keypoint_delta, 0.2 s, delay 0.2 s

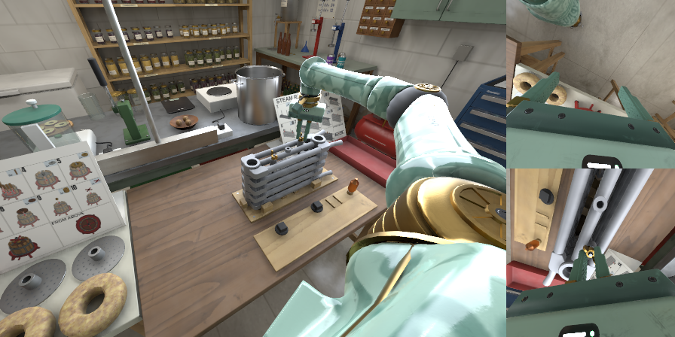R 177 370 617, 0 100 -1, -92 0 38, 15. L -435 291 -219, 1 100 0, -69 1 -73, 110. Base. Head -46 40. Camera 580, 0 65 76, 100 0 0

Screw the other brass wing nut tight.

R500500499528501489471501512 L500500500 B500500500
